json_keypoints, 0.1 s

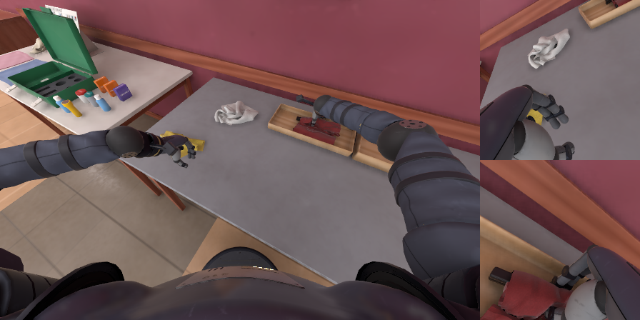R 765 -387 33, 12 -9 -99, 80 -58 15, 15, tips 14 22 125, 24 52 126, 6 52 127, -10 43 56, -22 42 51. L 457 186 117, -6 -17 -98, -95 31 0, 25, tips 15 -27 124, 23 -67 125, 6 -67 125, -10 -40 66, -21 -39 60. Base. Head 0 54. Camera 123 0 584, 58 0 -81, 0 -100 0
{"right": {"points": [750.6, -376.1, 151.3, 751.1, -376.7, 30.0, 779.1, -397.2, 35.3], "thumb": [13.6, 21.9, 125.2], "index": [24.3, 52.3, 126.3], "middle": [6.0, 51.7, 126.6], "ring": [-9.9, 43.2, 56.0], "little": [-21.7, 41.8, 51.2]}, "left": {"points": [463.9, 205.9, 235.5, 435.4, 193.1, 117.5, 478.6, 178.9, 117.3], "thumb": [14.9, -26.6, 124.2], "index": [23.2, -67.0, 125.5], "middle": [6.0, -67.2, 125.4], "ring": [-9.7, -40.5, 66.0], "little": [-21.4, -38.7, 59.7]}, "base": [0.0, 0.0, 0.000], "head": [-0.001, 0.950]}

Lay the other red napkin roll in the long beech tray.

{"right": {"points": [745.7, -374.0, 151.3, 751.0, -377.8, 31.0, 767.3, -389.7, 33.8], "thumb": [16.6, 43.0, 120.2], "index": [22.1, 42.3, 122.4], "middle": [5.4, 43.0, 122.1], "ring": [-10.1, 43.4, 55.8], "little": [-21.2, 41.6, 51.6]}, "left": {"points": [463.6, 205.8, 235.7, 434.8, 193.1, 117.7, 478.5, 178.7, 117.5], "thumb": [14.9, -26.8, 124.4], "index": [23.2, -67.1, 125.5], "middle": [6.8, -67.3, 125.6], "ring": [-9.7, -40.5, 65.7], "little": [-20.8, -38.6, 59.4]}}
